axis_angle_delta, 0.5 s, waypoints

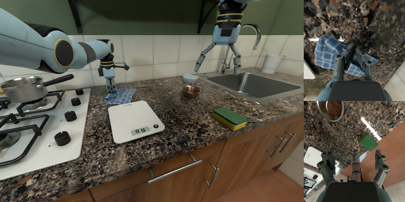R 641 5 171, 0 0 -100, 0 -100 0, 104. L 615 481 10, -1 -1 -100, 72 70 -1, 4. Head 24 29. Camera 155 37 289, 80 36 -48, 41 -91 0

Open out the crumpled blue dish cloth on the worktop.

right position: 0.1 0.0 -0.1; rotation: -0.16 0.86 -0.48 0.1
left position: -1.1 -1.2 -0.4; rotation: -0.40 0.91 0.15 0.6; gripper: 4.3
